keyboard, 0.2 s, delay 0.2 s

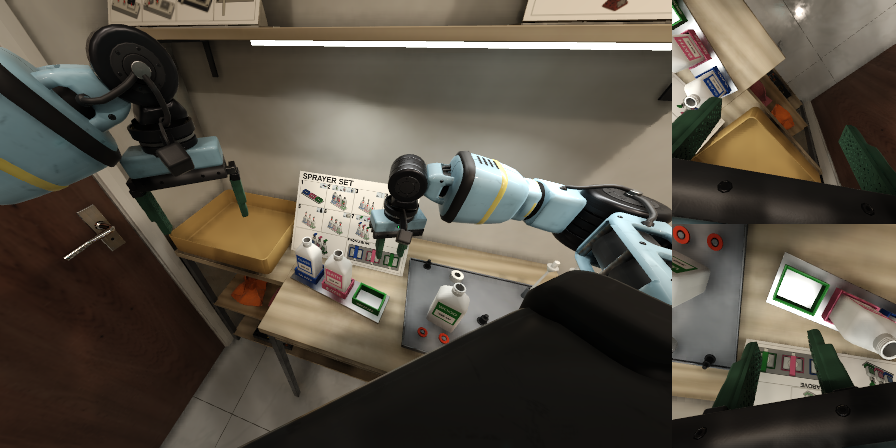R 134 415 381, -1 100 1, -99 -1 -11, 44. L -219 235 297, 0 100 0, -93 0 -37, 110. Base. Camera 639, 0 65 76, 100 0 0

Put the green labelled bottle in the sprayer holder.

R> d51 f6 s20 e1
